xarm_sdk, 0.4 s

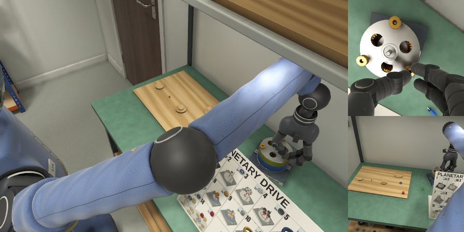R 874 -467 115, 0 0 -100, 55 -84 0, 1, tips 0 -2 173, 15 17 177, -15 25 178. Base. Camera 292 -747 844, 34 62 -71, 87 -50 -2
arm.set_servo_cartesian([874.5, -467.1, 115.1, -179.9, -0.2, 33.2])
arm.set_gripper_position(4)
arm.move_thumb(0.0, -2.1, 173.1)
arm.move_index(15.2, 17.4, 176.9)
arm.move_middle(-15.2, 24.9, 177.8)
base.move(0.0, 0.0, 0.0)

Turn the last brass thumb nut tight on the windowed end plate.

arm.set_servo_cartesian([875.2, -471.5, 112.9, -180.2, -0.1, 32.4])
arm.set_gripper_position(134)
arm.move_thumb(0.0, -20.7, 171.5)
arm.move_index(15.2, 30.4, 175.9)
arm.move_middle(-15.2, 24.1, 177.8)
base.move(0.0, -0.1, -0.1)
